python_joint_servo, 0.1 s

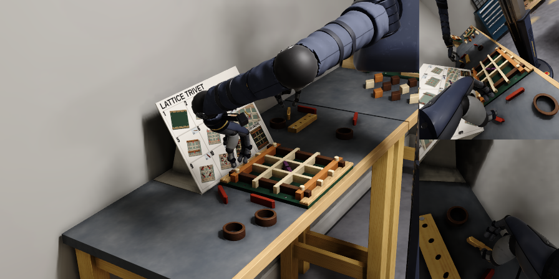R joints 0 77 -44 106 26 -23 50, 404 -404 53, 0 0 -100, 99 16 0, 25, tips 15 27 124, 24 67 125, 6 67 125, -10 41 66, -22 39 59. L joints 74 66 -103 92 123 -64 -101, 414 308 142, 0 0 -100, 37 93 0, 23, tips 15 -28 124, 24 -66 126, 6 -66 126, -10 -40 66, -21 -39 59. Torso joints 886. Base. Camera -2 1783 866, 29 -87 -39, -95 -29 -6
right.servo_j([0.000, 1.347, -0.765, 1.842, 0.452, -0.393, 0.874])
right.gripper.move(0.025)
right.move_thumb(0.015, 0.027, 0.124)
right.move_index(0.024, 0.067, 0.125)
right.move_middle(0.006, 0.067, 0.125)
right.move_ring(-0.010, 0.041, 0.066)
right.move_little(-0.022, 0.039, 0.059)
left.servo_j([1.296, 1.145, -1.797, 1.612, 2.147, -1.124, -1.768])
left.gripper.move(0.023)
left.move_thumb(0.015, -0.028, 0.124)
left.move_index(0.024, -0.066, 0.126)
left.move_middle(0.006, -0.066, 0.126)
left.move_ring(-0.010, -0.040, 0.066)
left.move_little(-0.021, -0.039, 0.059)
torso.move(0.886)
base.move(0.000, 0.000, 0.000)

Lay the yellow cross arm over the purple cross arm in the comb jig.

right.servo_j([-0.002, 1.338, -0.765, 1.834, 0.446, -0.392, 0.872])
right.move_middle(0.006, 0.066, 0.125)
right.move_little(-0.021, 0.039, 0.059)
left.gripper.move(0.024)
left.move_thumb(0.015, -0.027, 0.124)
left.move_middle(0.006, -0.067, 0.126)
left.move_ring(-0.010, -0.041, 0.066)
left.move_little(-0.021, -0.039, 0.058)
